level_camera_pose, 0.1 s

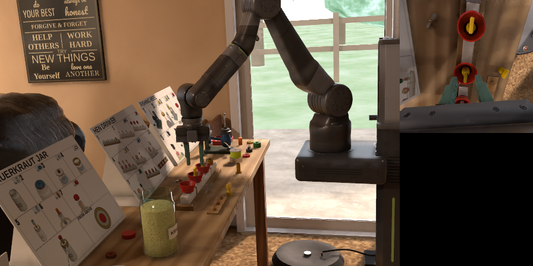R -50 491 1673, 0 100 0, 100 0 -6, 33. Base. Camera 1409, -2 23 97, 100 7 0
R488623668500600500600500494033 B500500500

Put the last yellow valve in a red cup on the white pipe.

R490621667500600500597500523033
